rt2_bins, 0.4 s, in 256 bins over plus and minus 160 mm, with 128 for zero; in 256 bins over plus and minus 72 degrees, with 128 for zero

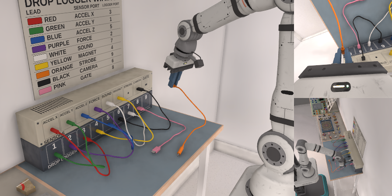R 499 -136 971, 31 -8 -95, 26 97 0, 10. Camera -14 752 1340, 54 -75 -39, -81 -58 0

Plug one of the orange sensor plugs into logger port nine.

0 178 132 67 125 115 150 254
